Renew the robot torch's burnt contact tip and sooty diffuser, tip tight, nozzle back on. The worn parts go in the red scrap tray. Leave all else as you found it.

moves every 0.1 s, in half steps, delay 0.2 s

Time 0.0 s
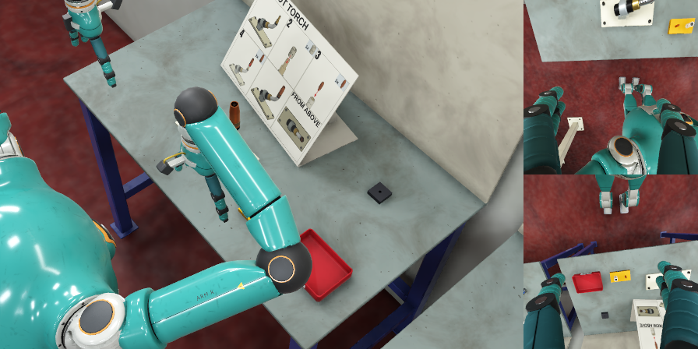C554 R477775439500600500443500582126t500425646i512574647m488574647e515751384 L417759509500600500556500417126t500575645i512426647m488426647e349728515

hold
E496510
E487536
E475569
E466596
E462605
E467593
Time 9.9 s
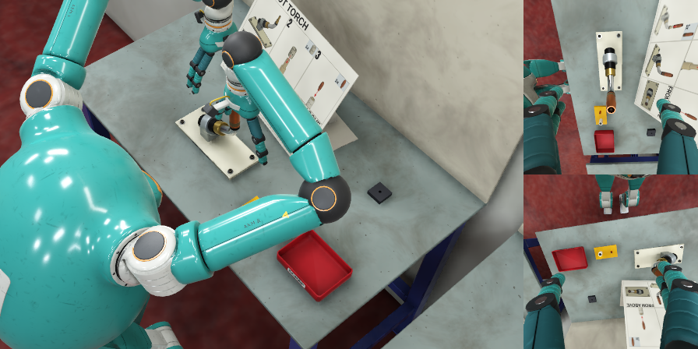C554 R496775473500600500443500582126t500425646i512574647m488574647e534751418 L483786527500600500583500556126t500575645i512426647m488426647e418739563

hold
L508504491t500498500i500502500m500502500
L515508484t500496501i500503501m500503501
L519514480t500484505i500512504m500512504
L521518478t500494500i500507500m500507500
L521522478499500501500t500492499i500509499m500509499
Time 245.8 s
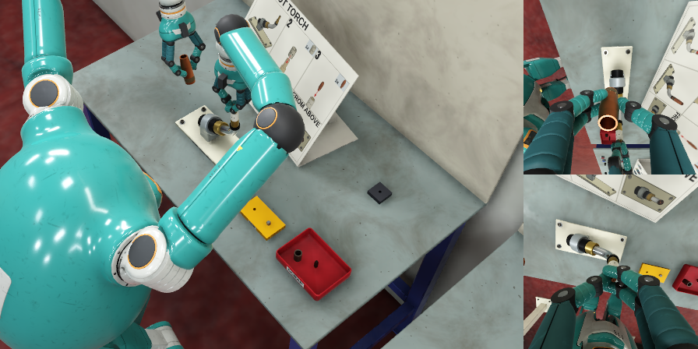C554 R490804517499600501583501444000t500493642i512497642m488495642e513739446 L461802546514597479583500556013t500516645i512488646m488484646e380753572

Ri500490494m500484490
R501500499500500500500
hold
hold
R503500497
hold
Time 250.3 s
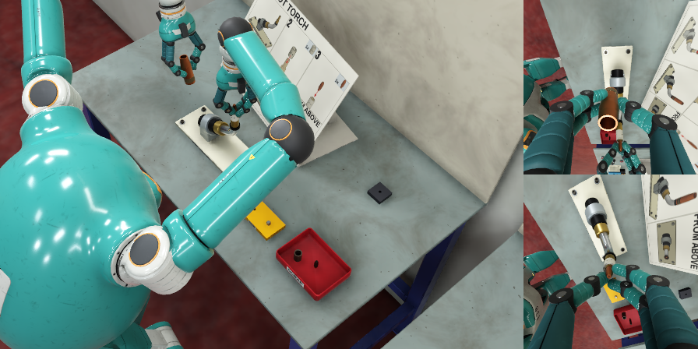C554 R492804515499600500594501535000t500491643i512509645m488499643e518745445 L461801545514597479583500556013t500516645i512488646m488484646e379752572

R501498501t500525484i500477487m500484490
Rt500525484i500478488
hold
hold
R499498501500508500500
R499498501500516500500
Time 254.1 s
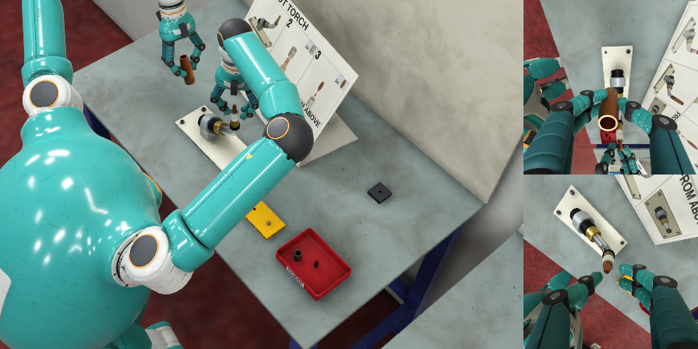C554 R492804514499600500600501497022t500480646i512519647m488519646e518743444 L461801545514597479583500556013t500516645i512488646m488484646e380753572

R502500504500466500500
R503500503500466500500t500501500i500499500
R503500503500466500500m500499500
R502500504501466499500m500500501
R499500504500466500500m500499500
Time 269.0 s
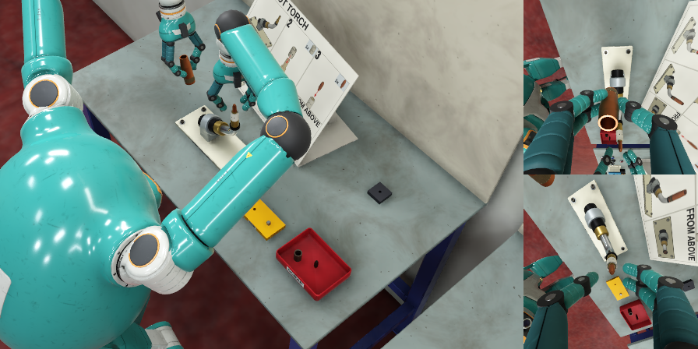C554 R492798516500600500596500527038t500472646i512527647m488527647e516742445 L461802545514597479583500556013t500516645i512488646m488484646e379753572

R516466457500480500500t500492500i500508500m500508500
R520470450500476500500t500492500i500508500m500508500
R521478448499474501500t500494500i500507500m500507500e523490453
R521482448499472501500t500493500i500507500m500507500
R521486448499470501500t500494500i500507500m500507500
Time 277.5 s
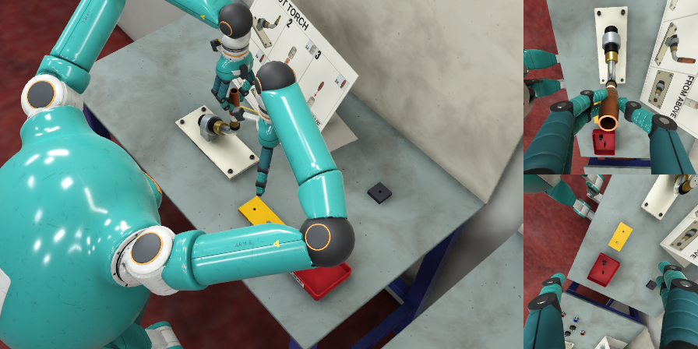C554 R512782461501600499531500595126t500425646i512574647m488574647e533745393 L491799518497600497582504557013t500516645i512488646m488484646e429743560

L499510499
L501510499e501496496
L501510499
R500500500 L501510499
L500508500
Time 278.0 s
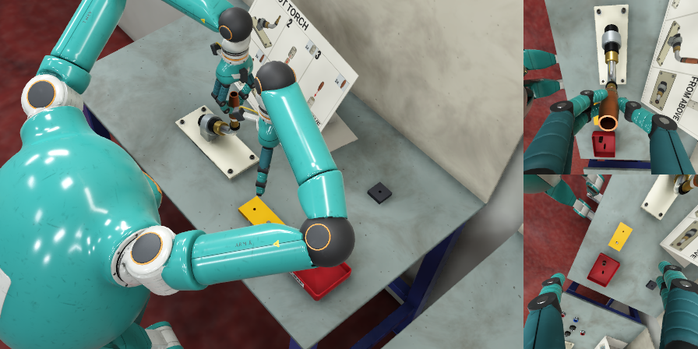C554 R512782461500600499531501595126t500425646i512574647m488574647e533745393 L491802517497600497582504557013t500516645i512488646m488484646e429743559

L499508501
L499506501
L500506500
L500506500
L500508500
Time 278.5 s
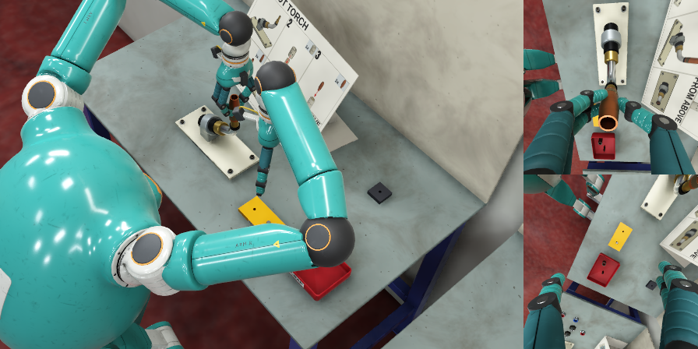C554 R512782461501600499531500595126t500425646i512574647m488574647e533745393 L491805517497600497582504557013t500516645i512488646m488484646e429744560

L501508501
L501508501
L500508500
L500510500
L500512503
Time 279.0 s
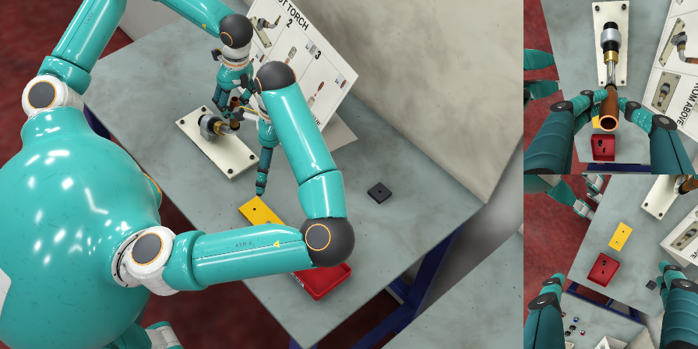C554 R512782461501600499531500595126t500425646i512574647m488574647e533745393 L491807517497600497582504557013t500516645i512488646m488484646e430744560

L499512501
L499512501
L500510500
L500510500501500501500
L500500500500500500500
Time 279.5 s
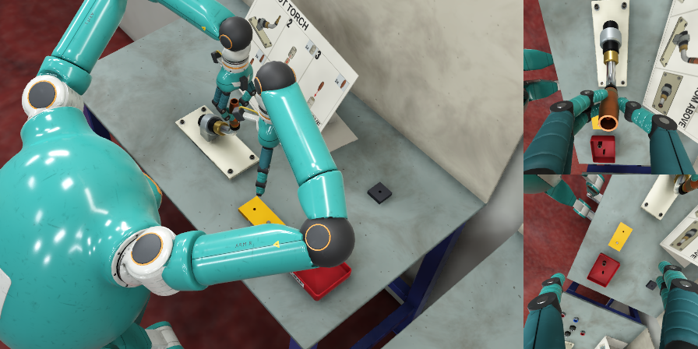C554 R512782461501600499531500595126t500425646i512574647m488574647e533745393 L491808517497600497582504557013t500516645i512488646m488484646e430745561

L499498501500500500500
hold
hold
hold
hold
L500500500
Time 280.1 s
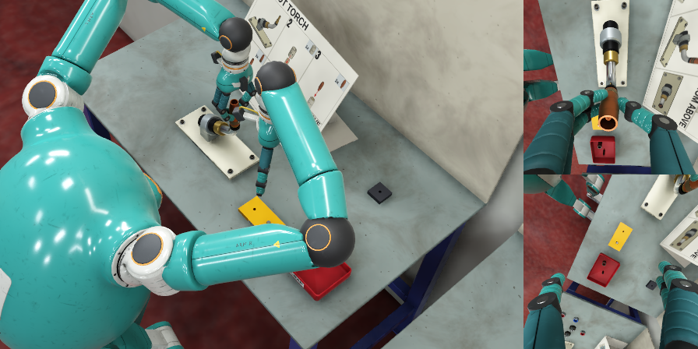C554 R512782461501600499531500595126t500425646i512574647m488574647e533745393 L491809517497600497582504557013t500516645i512488646m488484646e430745560

L500502500
L500504500
hold
L500506500
L500508500
L500510500
L500512500
hold
L501514501
hold
L501514501
L501516501
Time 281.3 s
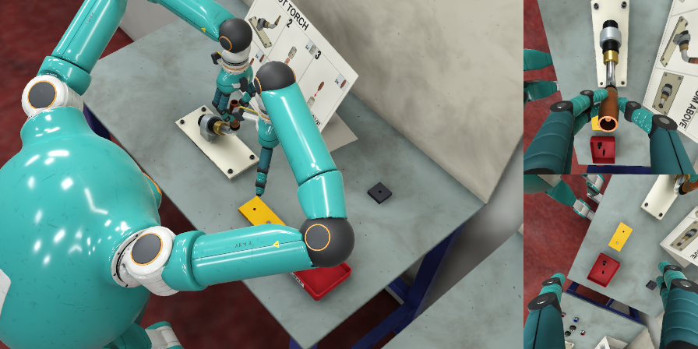C554 R512782461501600499531500595126t500425646i512574647m488574647e533745393 L491809517498600497582503557013t500516644i512488646m488484646e430746561

L501518501
L501518501
L501516501
L501516501
L501516501
L501516501
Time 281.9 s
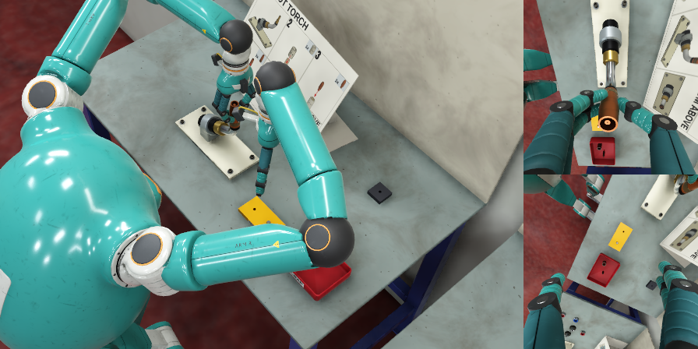C554 R512782461501600499531500595126t500425646i512574647m488574647e533745393 L491810517497600497582504557013t500516644i512488646m488484646e430746561

L501518501
hold
Lt500470483i500523489m500527488
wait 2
L501516501
L501514501
L501510501
L500506500t500476488i500518492m500521492
Lt500492497i500506498m500508498
Lt500501500i500499500m500499500
Lt500502500i500498500m500498500
Lt500503500i500497500m500497500
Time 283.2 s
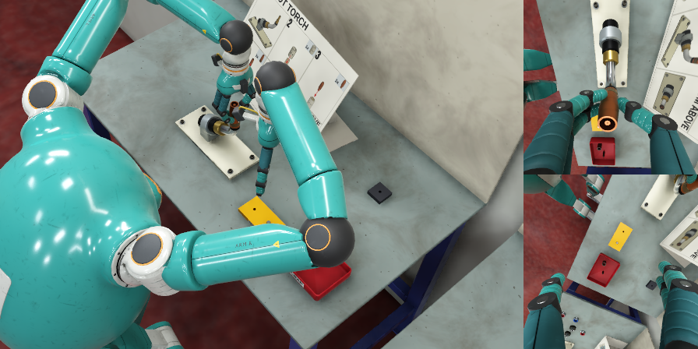C554 R512782461501600499531500595126t500425646i512574647m488574647e533745393 L491810517497600497582504557015t500517645i512487646m488483647e430746561

Lt500503500i500496500m500497500
Lt500513500i500484500m500488499
Lt500514500i500478500m500484499
Lt500511501i500483501m500489500
Li500493500
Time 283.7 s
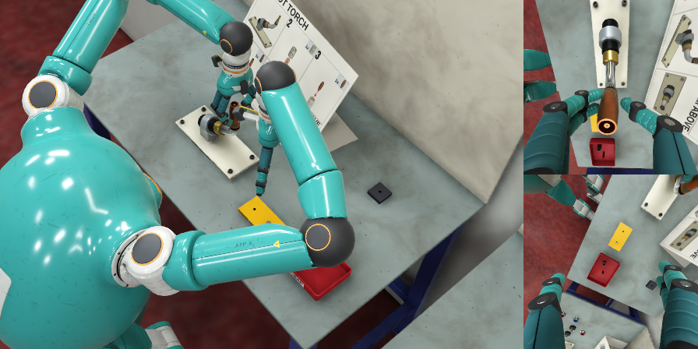C554 R512782461501600499531500595126t500425646i512574647m488574647e533745393 L491811517497600497582504557039t500529645i512473646m488472646e430746561

hold
Lt500501500i500502500
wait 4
L501500501
hold
hold
L500502500
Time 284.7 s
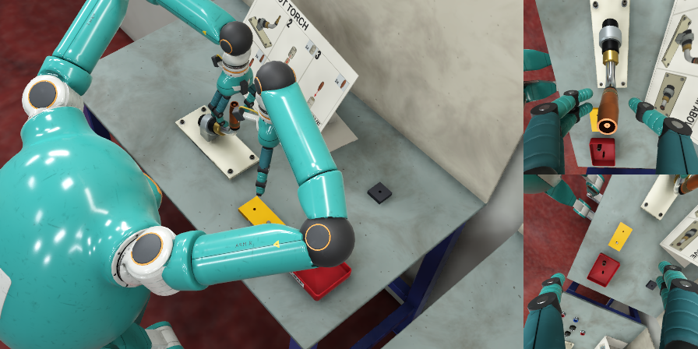C554 R512782461501600499531500595126t500425646i512574647m488574647e533745393 L491811518497600497582504557050t500534645i512467646m488466647e430746561

hold
L500498500t500504500i500495500m500496500
L500486500
L500474503t500504500
L499466504t500508500i500492500m500492500
L495462506t500504500i500496500m500496500
L490458510503500500500t500511500i500489500m500489500
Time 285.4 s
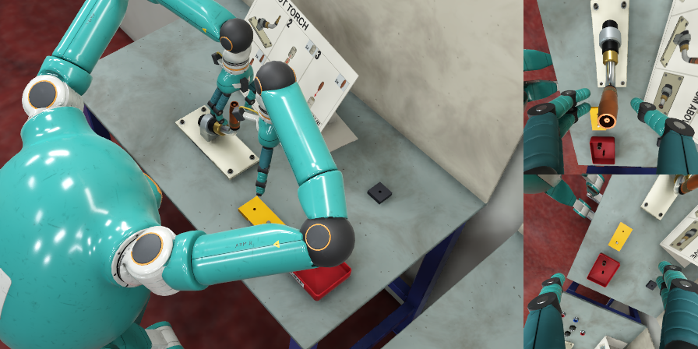C554 R512782461501600499531500595126t500425646i512574647m488574647e533745393 L491808518497600497582504557058t500538645i512463646m488463647e429745560

L485456519t500504500i500497500m500497500
L480456525503502497500t500511500i500490500m500490500
L474458531503502497500t500503500i500496500m500496500
L471460533t500511500i500489500m500489500
L470464532503500500500t500503500i500497500m500497500e459486508
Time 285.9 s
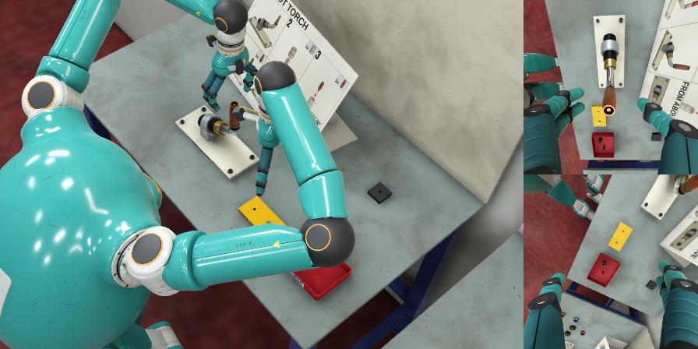C554 R512782461500600499531500595126t500425646i512574647m488574647e533745393 L488796522499600499583501556080t500550646i512452647m488452647e422741562

L467468529t500510500i500490500m500490500
L464470527t500502500i500498500m500498500
L460472528t500509500i500490500m500490500
L456472527t500502500i500498500m500498500
L454476525t500509500i500490500m500490500
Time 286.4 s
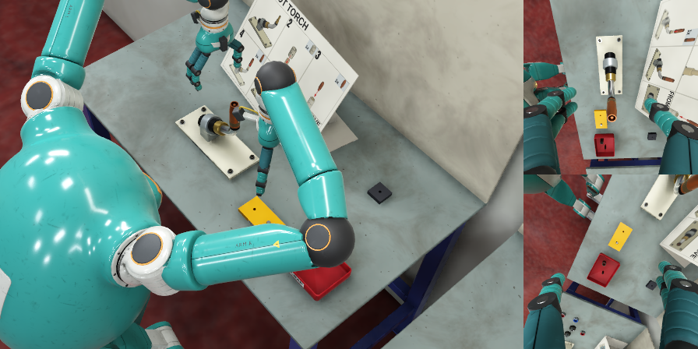C554 R512782461500600499531500595126t500425646i512574647m488574647e533745393 L479787531500600501583500556098t500558646i512443647m488443647e411739565

L454480523t500503500i500498500m500498500
L457482520t500510499i500490499m500490499
L458486518t500502500i500498500m500498500
L462490517t500508500i500491500m500491500
L468492514t500506500i500494500m500494500
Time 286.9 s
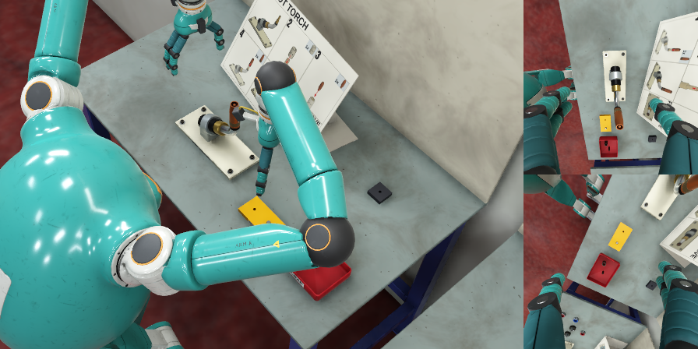C554 R512782461500600499531500595126t500425646i512574647m488574647e533745393 L467781537500600501583500556118t500568646i512433647m488433647e399740567

L482496508
hold
hold
hold
hold
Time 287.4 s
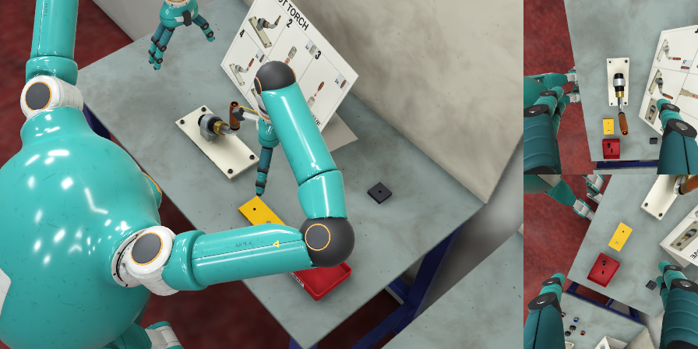C554 R512782461501600499531500595126t500425646i512574647m488574647e533745393 L461780539499600501583500556126t500575645i512426647m488426647e395741568

hold
hold
hold
hold
hold
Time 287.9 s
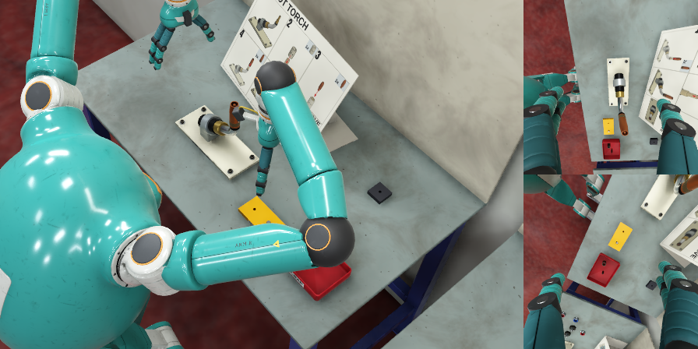C554 R512782461501600499531500595126t500425646i512574647m488574647e533745393 L461780539499600501583500556126t500575645i512426647m488426647e395741568

hold
hold
hold
hold
hold
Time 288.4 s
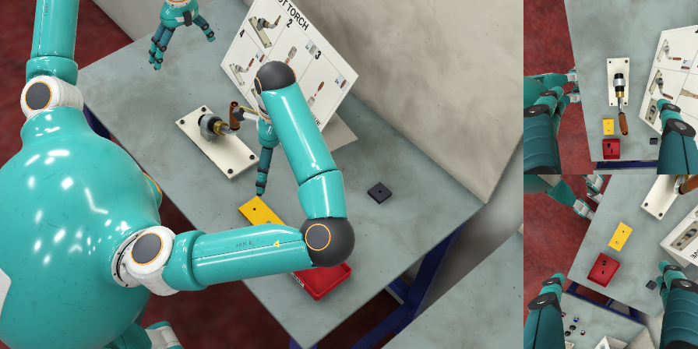C554 R512782461501600499531500595126t500425646i512574647m488574647e533745393 L461780539499600501583500556126t500575645i512426647m488426647e395741568

done
